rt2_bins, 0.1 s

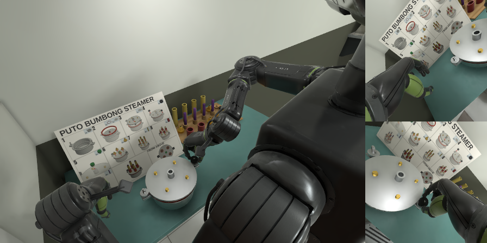R 346 44 930, 1 0 -100, 99 16 1, 11, tips 8 29 125, 21 65 125, 7 44 70, -10 41 62, -22 41 56. L 370 367 971, 0 0 -100, -93 36 0, 36, tips 15 -21 124, 24 -72 125, 7 -72 125, -10 -40 66, -21 -39 60. Base. Camera 11 356 1470, 61 -49 -62, -66 -75 -6

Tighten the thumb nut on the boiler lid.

0 128 128 128 128 128 128 255 128 128 128 127 128 128 128 128 128 128 128 128 128 128 128 128 128 128 128 128 128 160 128 128 128 128 128 128 128 128 128 128 128 128 128 128 128 128 128 128
